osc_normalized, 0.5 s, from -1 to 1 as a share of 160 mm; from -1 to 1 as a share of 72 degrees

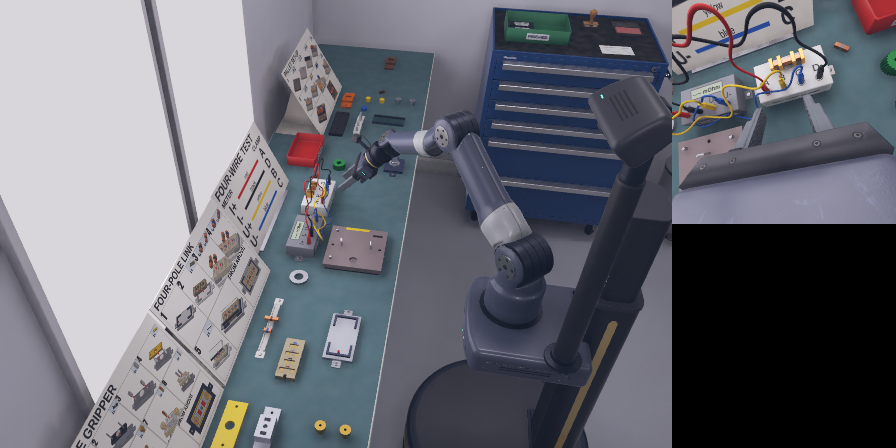R 589 -441 115, 67 0 -74, 0 -100 0, 56. Base. Camera 306 1166 1335, 14 -74 -65, -98 -19 0

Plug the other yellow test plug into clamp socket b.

[-0.460, -0.002, 0.247, 0.000, 0.121, -0.003, -0.80, 0.000, 0.000, 0.000]
